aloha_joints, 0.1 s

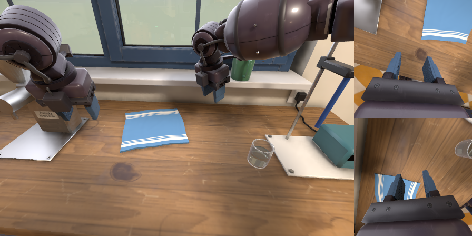R joints 128 44 -103 80 -80 80 -67, 755 -78 1047, 18 -21 -96, -80 -60 -2, 44. L joints 128 90 -98 133 -93 76 -99, 566 256 1080, 35 8 -94, 18 -98 -1, 52. Torso joints 160. Head 4 34. Camera 261 7 1281, 82 6 -56, 7 -100 0
[2.239, 1.568, -1.703, 2.319, -1.628, 1.319, -1.734, 0.55, 2.225, 0.761, -1.795, 1.403, -1.402, 1.391, -1.163, 0.46, 0.160, 0.074, 0.600]

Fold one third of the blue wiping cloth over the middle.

[2.180, 1.500, -1.734, 2.290, -1.754, 1.266, -1.642, 0.51, 2.222, 0.759, -1.802, 1.502, -1.505, 1.311, -1.311, 0.46, 0.161, 0.074, 0.600]
